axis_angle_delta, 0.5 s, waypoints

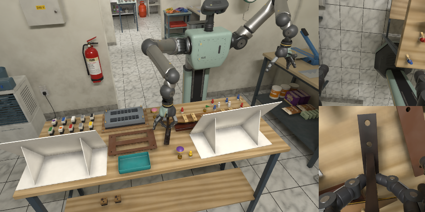R 594 -435 86, 0 0 -100, -33 -95 0, 8, tips 0 -15 144, 23 77 145, 0 11 146, -23 79 145. L 418 342 266, 0 0 -100, 0 -100 0, 126, tips 0 76 145, 23 -102 129, 0 -74 147, -23 -102 129. Base. Camera 1442 -633 850, -80 15 -58, 20 98 -3

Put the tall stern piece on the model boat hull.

right position: -0.7 0.6 5.9; rotation: 0.00 -0.02 -1.00 6.0; gripper: 0.0; thumb: 0.0 1.7 -0.8; index: 0.0 0.0 0.0; middle: 0.0 -2.6 -1.4; ring: 0.0 0.0 0.0
left position: 0.0 0.0 0.0; thumb: 0.0 0.0 0.0; index: 0.0 -0.1 -0.1; ring: 0.0 -0.1 -0.1
base: 0.0 0.0 0.0
